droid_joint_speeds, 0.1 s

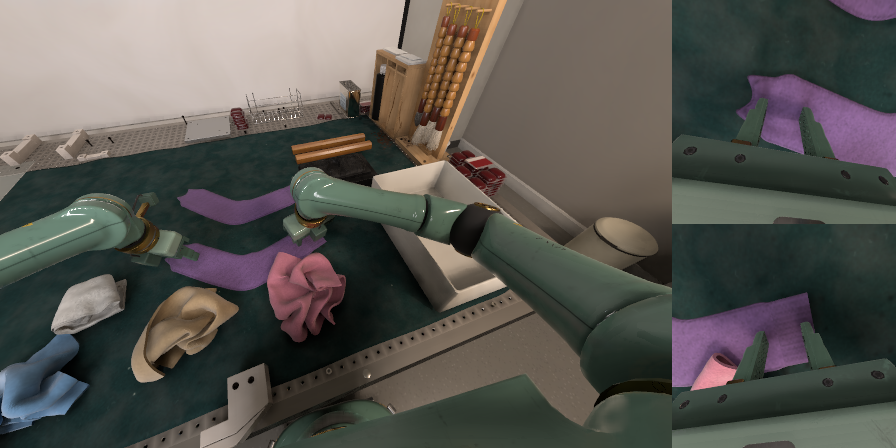R joints 70 17 -72 93 81 -104 76, 538 -22 819, 28 13 -95, 42 -91 0, 41. L joints 82 56 -87 101 90 -75 49, 550 280 818, 28 -11 -95, -35 -94 0, 40. Torso joints 260. Base. Camera 173 -18 1290, 63 -15 -76, -22 -97 0

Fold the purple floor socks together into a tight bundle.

[0.00, 0.00, 0.00, 0.00, 0.00, 0.00, 0.00, 0.63, 0.00, 0.00, 0.00, 0.00, 0.00, 0.00, 0.00, 0.61, 0.000, 0.000, 0.000, 0.00]
